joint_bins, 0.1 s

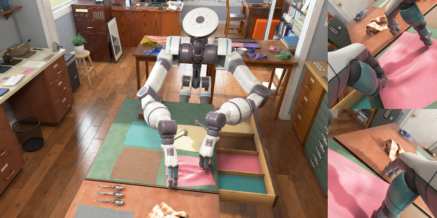R joints 103 15 -53 53 41 -62 20, 1059 -78 826, 7 0 -100, 98 19 6, 119, tips 21 -12 152, 30 128 154, 6 128 154. L joints 110 28 -74 74 54 -66 37, 969 83 841, -2 0 -100, -98 17 2, 0, tips 22 -58 149, 29 -69 154, 6 -66 152. Torso joints 326. Base. Camera 1984 13 1849, -83 -12 -55, -14 99 0

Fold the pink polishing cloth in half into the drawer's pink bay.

128 128 128 128 129 126 127 241 128 133 129 128 123 129 128 125 128 128 128 128 128 128 128 128 0 128 128 128 128 128 128 128 128 128 128 128 128 128
